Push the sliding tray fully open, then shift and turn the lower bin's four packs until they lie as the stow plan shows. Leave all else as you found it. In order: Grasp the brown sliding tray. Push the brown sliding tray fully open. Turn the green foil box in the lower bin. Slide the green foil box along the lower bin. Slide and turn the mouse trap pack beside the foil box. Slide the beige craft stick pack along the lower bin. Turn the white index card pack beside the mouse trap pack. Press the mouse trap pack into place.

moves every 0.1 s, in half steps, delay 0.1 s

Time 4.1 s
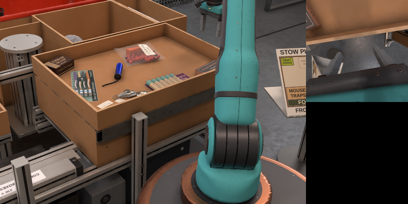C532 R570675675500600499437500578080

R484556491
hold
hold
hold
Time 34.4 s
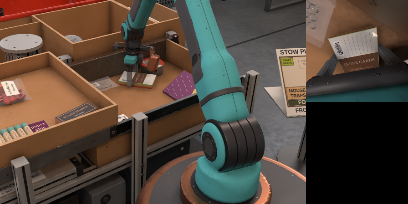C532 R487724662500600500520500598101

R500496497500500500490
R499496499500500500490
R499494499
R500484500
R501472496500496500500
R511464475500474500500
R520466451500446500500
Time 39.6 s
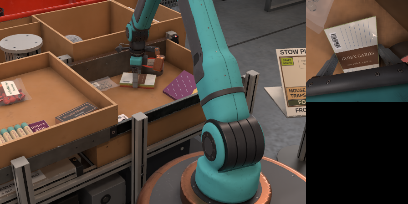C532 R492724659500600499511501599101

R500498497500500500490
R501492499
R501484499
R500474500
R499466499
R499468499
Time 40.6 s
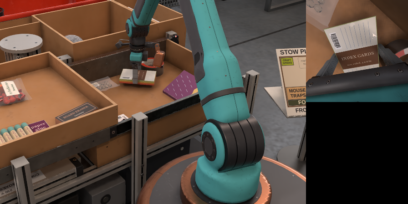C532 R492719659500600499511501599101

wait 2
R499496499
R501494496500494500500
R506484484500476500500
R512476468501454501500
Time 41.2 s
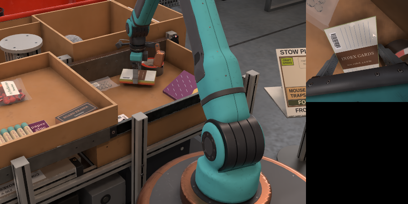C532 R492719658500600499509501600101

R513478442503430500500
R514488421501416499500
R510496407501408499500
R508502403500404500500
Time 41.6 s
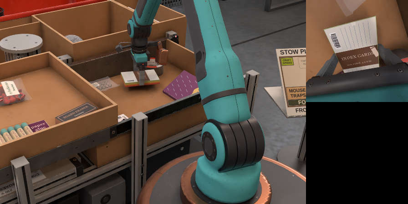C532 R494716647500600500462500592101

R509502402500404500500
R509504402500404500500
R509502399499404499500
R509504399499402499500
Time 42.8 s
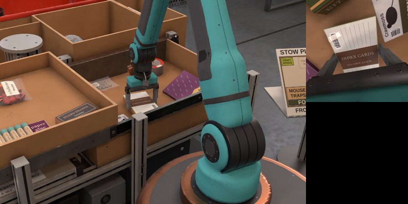C532 R498720599500600501410500455101

R501514453500470500500
R501514472
R499510486
hold
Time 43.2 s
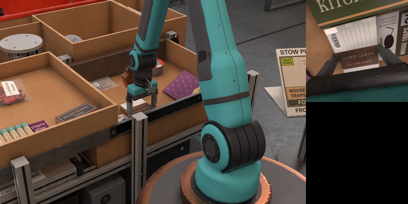C532 R498723591500600501420500440101

R500498497
hold
hold
R501498499
R501500499500500500514
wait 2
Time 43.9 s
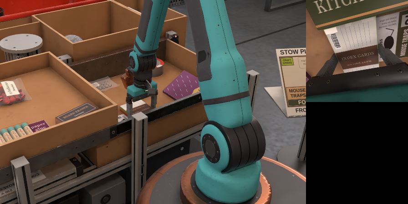C532 R498724591500600501420500440101

hold
hold
hold
R500494500
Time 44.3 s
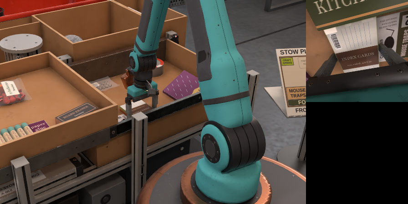C532 R498724591500600500420500439110

R499474499
R494454498
R468450493
R436460488
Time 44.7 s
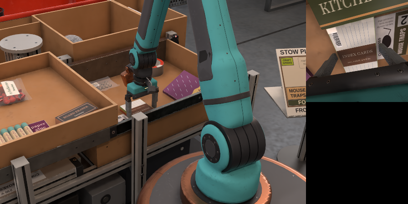C532 R497718591500600501420500440110

R403478483
R384488480
R375494478
R377500476
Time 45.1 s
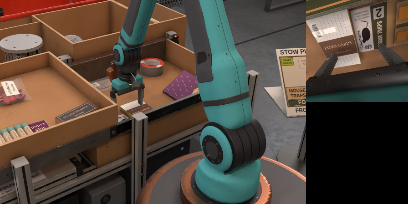C532 R482716588500600501420501440110

R397508481
R424514486
R456512493
hold
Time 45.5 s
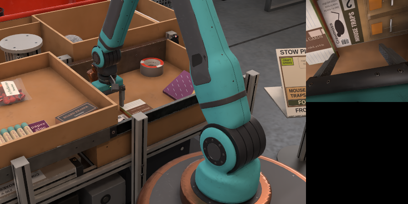C532 R464718585501600501420501440110

hold
hold
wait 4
R501498501
hold
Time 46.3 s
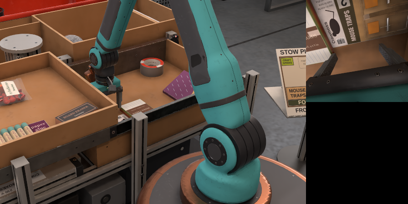C532 R463718585500600501420500440110

hold
hold
R501512499
R503526497
R504530496
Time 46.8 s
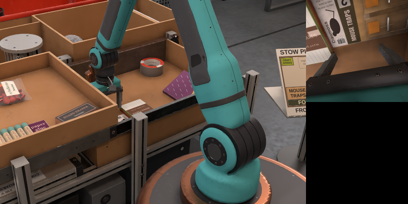C532 R464719585500600501420500440110

R507524493
R509514490
R510506485
R509500487
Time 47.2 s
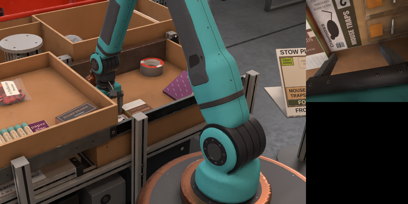C532 R464723585500600501420500440110

R508498491
hold
hold
R501498499
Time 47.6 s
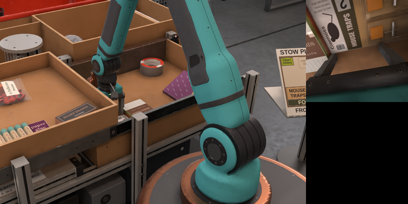C532 R466724583500600501420500440110

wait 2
R493486507
R487472518
R486446528
R495426530
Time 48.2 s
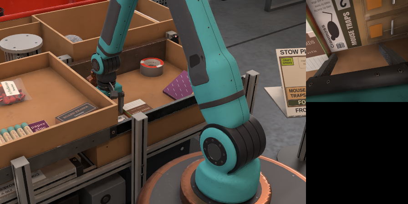C532 R464721585500600501420500440110

R508404539
R521390548
R533384559
R539380564
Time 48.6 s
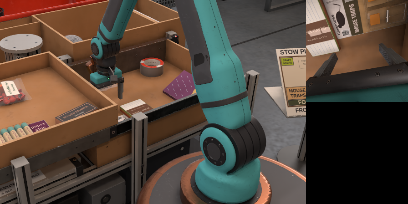C532 R466705592500600501420500440110

R541380565
R542384564
R536400556
R528420544
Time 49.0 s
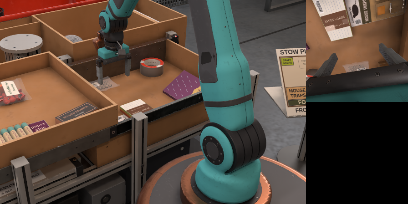C532 R473686603499600500420500440110

R517448526
hold
hold
hold
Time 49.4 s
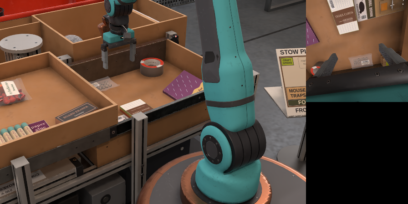C532 R475678607500600500420500440110

hold
hold
hold
hold
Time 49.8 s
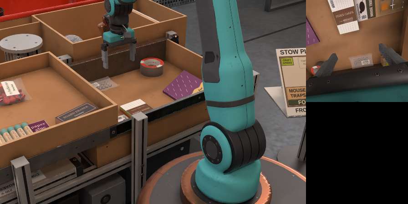C532 R476678607500600500420500440110

hold
hold
hold
hold
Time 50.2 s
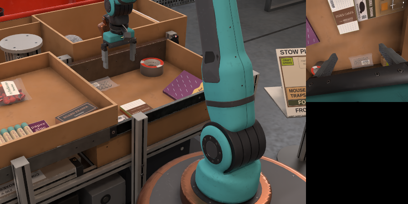C532 R476678607500600500420500440110

done
